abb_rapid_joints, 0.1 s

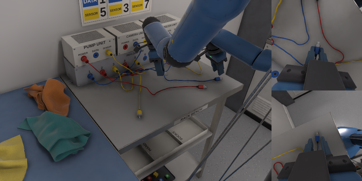R joints -6 -5 105 -24 -106 104, 378 -275 62, -10 -41 -91, -97 23 0, 28. L joints -23 29 61 13 -98 -121, 517 -26 66, -22 -16 -96, -57 82 -1, 18. Torso joints 800. Base. Camera -162 613 629, 65 -48 -59, -58 -82 2
T_ROB_R: MoveAbsJ [-5.8,-5.5,104.8,-24.4,-106.4,103.5], vmax, fine, tool0;
T_ROB_R: g_MoveTo 28.4;
T_ROB_L: MoveAbsJ [-23.0,29.2,61.2,13.4,-98.3,-121.5], vmax, fine, tool0;
T_ROB_L: g_MoveTo 18.0;
Set_torso [800.3];
Set_base [0.0,0.0,0.0];

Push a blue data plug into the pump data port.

T_ROB_L: MoveAbsJ [-18.4,25.3,72.0,16.9,-102.2,-105.3], vmax, fine, tool0;
T_ROB_L: g_MoveTo 0.3;
